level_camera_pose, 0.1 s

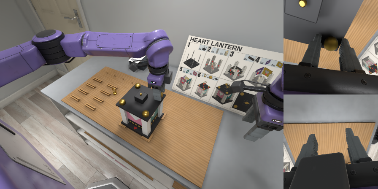R 312 389 214, 0 100 0, -39 0 -92, 56. L 52 405 386, 8 100 4, 40 -7 91, 36. Base. Camera 580, -4 73 69, 100 5 0
R578597304500600500461500408056 L513601347508600504540493591036 B500500500

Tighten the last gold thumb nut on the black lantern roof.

L513601347508600504540493591000
